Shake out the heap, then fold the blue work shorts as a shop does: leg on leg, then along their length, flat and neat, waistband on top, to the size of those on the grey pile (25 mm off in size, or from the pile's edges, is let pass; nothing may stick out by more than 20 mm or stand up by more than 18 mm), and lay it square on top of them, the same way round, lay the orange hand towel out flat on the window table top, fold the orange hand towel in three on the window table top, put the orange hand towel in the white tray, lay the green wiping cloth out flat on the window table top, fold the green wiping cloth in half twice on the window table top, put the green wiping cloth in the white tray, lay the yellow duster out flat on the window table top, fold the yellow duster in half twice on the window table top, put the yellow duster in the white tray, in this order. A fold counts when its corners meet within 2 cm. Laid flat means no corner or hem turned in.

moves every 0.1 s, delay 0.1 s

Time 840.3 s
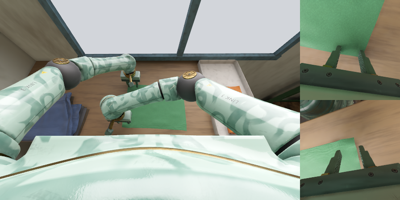C563 R467651292500600498400500504045e535572299 L473660356502600500400502504045e436567306 E500564

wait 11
L499500499
L499498498500501500500
L498494498
L497490497
L496488495
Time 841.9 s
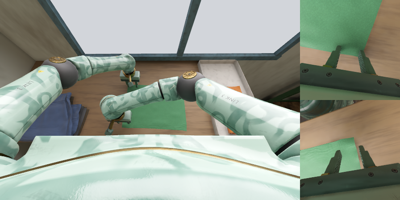C563 R467651292500600498400500504045e535572298 L473658355501600500400501505045e434566306 E500564

L494490493
L493491492
L492491492
L494494492
L496497494
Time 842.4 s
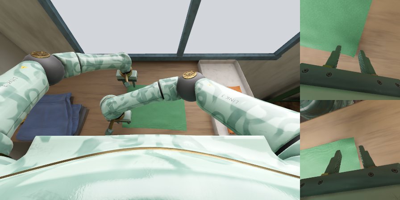C563 R467651292500600498400500504045e535572299 L469653352502600500400502505045e426562307 E500564

L498498497
hold
hold
R500502499 L500501500
R500504499 L500504501
R501508499500499500500 L500507501
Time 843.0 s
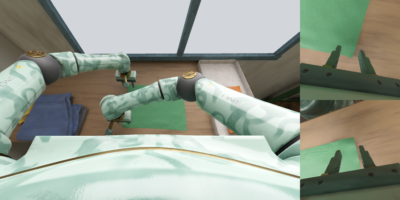C563 R467651292500600498400500504045e535572298 L468653351502600500400502505045e424561306 E500564

R501511499 L500510500
R501512500 L499511500500499500500
R500512500 L500510501
R500509499 L500508501
R501506499 L500506501
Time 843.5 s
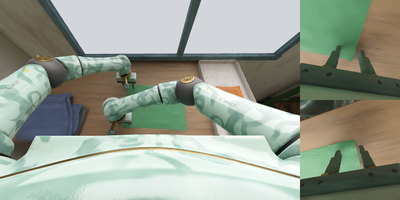C563 R467657292500600498400500503045e534575296 L468658351502600500400502504045e426565306 E500564

hold
L500500500
hold
hold
R500500499
R500501499 L500501500
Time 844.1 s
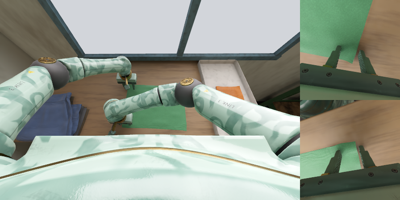C563 R467658292500600498400500503045e534576295 L468660352502600500400502504045e427566305 E500564

R500502499 L500502500
R500502500 L500502499
R500502500 L500503499
R500503500
R500503500
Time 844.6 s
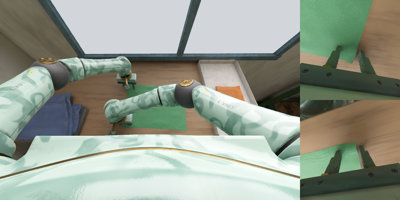C563 R467660292500600498400500503045e534576295 L468660352502600500400502504044e428566305 E500564

R500503500
hold
hold
R501502500500500501494 L501502499499500501494
R503502500 L502502499
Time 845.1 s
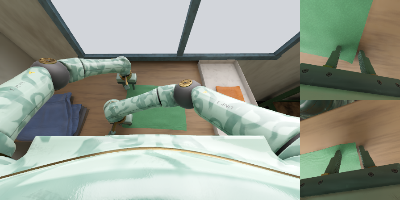C563 R467660292501600498400501503043e533576295 L468660352502600500400502504044e427566305 E500564

R503502500501499500490 L502502499499499501493
R504502500 L503502499500499501500
R504502500500500501496 L503503499500500501492
R505502500 L504503499
R504502500500500500494 L504502499500500501495
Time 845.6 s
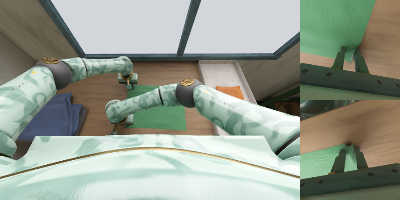C563 R469660292500600499400500502025e535576296 L470660352501600500400501504023e429567306 E500564

R504502500 L504503499
R504502500500500500494 L503503499499500500494
R505502500 L504503499
R505502500500500500496 L504502499500500500493
R505503500 L504503499
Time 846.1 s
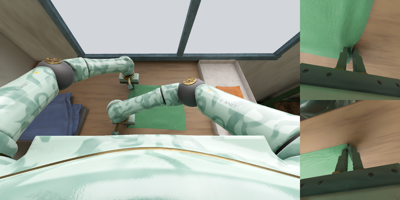C563 R471660292500600499400500502007e536576296 L472660352501600499400501504009e431567306 E500564

R504502500500500500495 L503503499
R504502500
L502502499
R502503500 L502502499
L502502499
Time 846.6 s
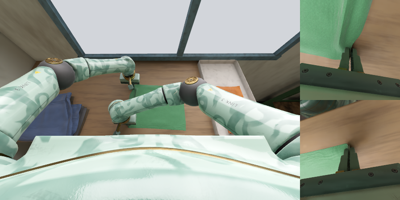C563 R472660292500600499400500502003e538576297 L473660352501600500400501504006e431567306 E500564

R502502500 L502503499
hold
L502503499500500500495
R502502500
hold
hold
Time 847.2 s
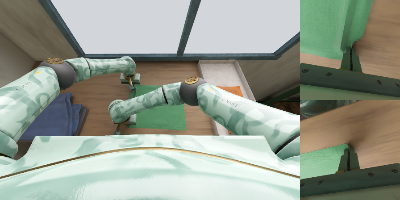C563 R472660292500600499400500502003e538576297 L473660352501600500400501504002e432567306 E500564

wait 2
R502501499 L502501499
R504498499 L503498499
R506494499 L505494500
R508490499 L507490500
R509488498499501500500 L508487499
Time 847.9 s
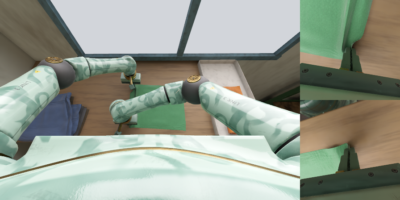C563 R474658291500600499400500502003e540576298 L475658351501600500400501504002e432566306 E500564

R510487498 L508487499
R510486499499500501500 L511487500
R512485498 L516485501501500501500
R515484498499500501500 L518483500
R517483499499500502500 L517483499501500502500
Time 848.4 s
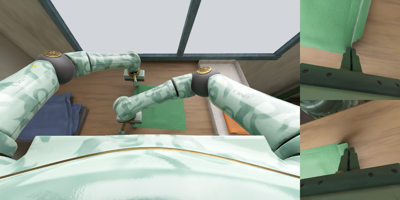C563 R480650291499600498400499503003e546572303 L481651351500600500400500504002e433563308 E500564

R518482499 L517483500501500502500
R518482499499500501500 L518483500502500502500
R518483499499500501500 L517483499
R517484499499500502500 L516484499501500501500
R518485499 L517484499501500502500
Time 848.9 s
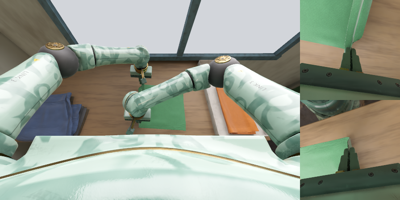C563 R489641291495600497400496503003e558566308 L490642351497600502400497504002e438558310 E500564

R519485500499500501500 L519484499502500502500
R520485498498500501500 L519485500e516489503
R519486498 L519486501501500501500
R519487498499500501500 L519486501501500501500
R519487498 L519487501502500501500
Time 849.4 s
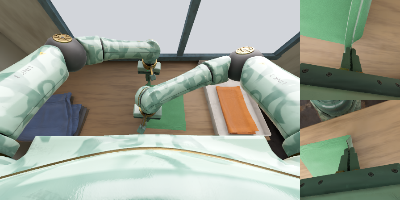C563 R499633291493600496400493503003e569560310 L500634351495600504400494504002e446553312 E500564

R520486498498500501500 L520487500502500501500
R520487498 L521488499502500501500
R521492498498500501500 L521492499502500501500
R521498498499500502500 L520496499501500502500
R521501498499499502500 L520500499501500502500
